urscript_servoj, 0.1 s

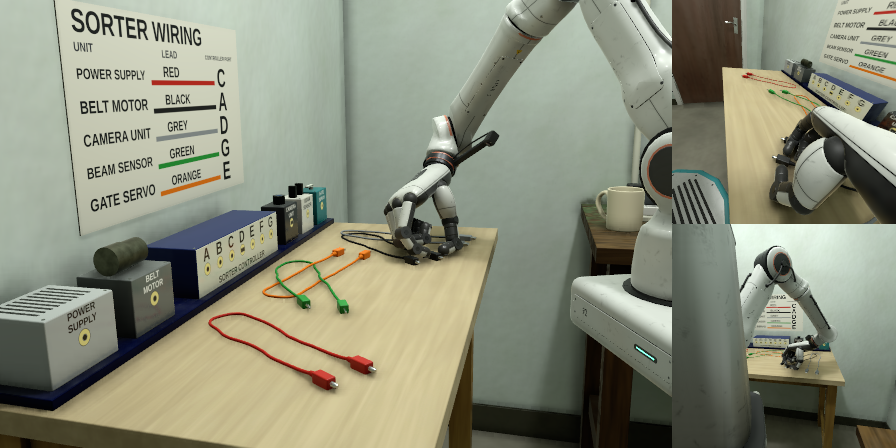R joints 66 28 108 15 92 -135, 355 -284 1, -11 43 -90, 89 44 10, 10, tips 25 45 154, 25 89 156, 9 62 105, -14 57 94, -30 55 84. Torso joints 382. Base. Camera 642 814 303, -10 -97 -20, -99 10 -3
servoj([1.1452, 0.4968, 1.8871, 0.2704, 1.6028, -2.3542])
rq_move(237)
set_thumb([0.025, 0.045, 0.154])
set_index([0.025, 0.089, 0.156])
set_middle([0.009, 0.062, 0.105])
set_ring([-0.014, 0.057, 0.094])
set_little([-0.030, 0.055, 0.084])
set_torso([0.382])
set_base([0.000, 0.000, 0.0000])

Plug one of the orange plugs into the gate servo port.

servoj([1.1459, 0.5024, 1.8897, 0.2749, 1.5971, -2.3586])
rq_move(249)
set_thumb([0.025, 0.048, 0.154])
set_index([0.025, 0.084, 0.156])
set_ring([-0.015, 0.057, 0.094])
set_little([-0.030, 0.055, 0.085])
